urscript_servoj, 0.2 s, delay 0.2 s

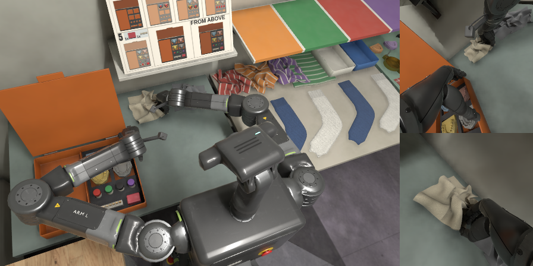R joints 85 5 -97 60 -126 54 -123, 639 38 816, 1 0 -100, 98 21 1, 14, tips 15 31 124, 21 61 126, 4 59 125, -12 60 122, -28 62 109. L joints 106 58 -108 130 53 -71 81, 439 201 912, 0 0 -100, -100 0 0, 96, tips 15 12 123, 21 -104 125, 4 -106 125, -12 -107 122, -28 -103 103. Torso joints 251. Base. Camera -114 215 1901, 46 -23 -86, -34 -94 7
servoj([1.4881, 0.0947, -1.6971, 1.0554, -2.1906, 0.9439, -2.1395]) # right
rq_move(219) # right
set_thumb([0.015, 0.031, 0.124]) # right
set_index([0.021, 0.061, 0.126]) # right
set_middle([0.004, 0.059, 0.125]) # right
set_ring([-0.012, 0.060, 0.122]) # right
set_little([-0.028, 0.062, 0.109]) # right
servoj([1.8501, 1.0128, -1.8775, 2.2753, 0.9169, -1.2398, 1.4116]) # left
rq_move(0) # left
set_thumb([0.015, 0.012, 0.123]) # left
set_index([0.021, -0.104, 0.125]) # left
set_middle([0.004, -0.106, 0.125]) # left
set_ring([-0.012, -0.107, 0.122]) # left
set_little([-0.028, -0.103, 0.103]) # left
set_torso([0.251])
set_base([0.000, 0.000, 0.0000])

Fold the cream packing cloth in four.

servoj([1.4860, 0.0931, -1.6982, 1.0516, -2.1873, 0.9448, -2.1432]) # right
rq_move(255) # right
set_thumb([0.015, 0.038, 0.124]) # right
set_index([0.021, 0.051, 0.126]) # right
set_middle([0.004, 0.051, 0.125]) # right
set_ring([-0.012, 0.050, 0.122]) # right
set_little([-0.027, 0.053, 0.109]) # right
set_index([0.021, -0.106, 0.124]) # left
set_ring([-0.012, -0.107, 0.121]) # left
set_little([-0.028, -0.105, 0.102]) # left
set_base([0.000, 0.000, -0.0001])
